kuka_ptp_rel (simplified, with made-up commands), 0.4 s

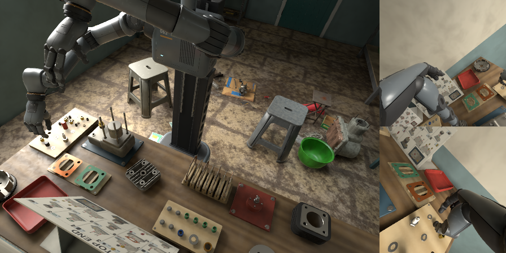R joints 18 62 -22 99 64 -54 1, 605 -357 81, -1 1 -100, 92 38 0, 14, tips 16 25 124, 25 67 125, 6 43 74, -13 40 67. L joints 112 29 -65 64 -105 91 -122, 580 -112 455, 0 0 -100, -100 0 0, 96, tips 17 13 122, 29 -106 123, 6 -107 125, -18 -107 121. Torso joints 685. Base. Camera 947 400 832, -65 -24 -72, -43 90 9

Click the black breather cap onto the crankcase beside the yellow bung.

R: PTP_REL {A1 2.54, A2 -3.25, A3 -2.20, A4 -7.13, A5 -0.66, A6 2.11, A7 -2.70}
L: PTP_REL {A1 0.01, A2 -0.06, A3 -0.01, A4 -0.08, A5 -0.01, A6 0.00, A7 -0.02}
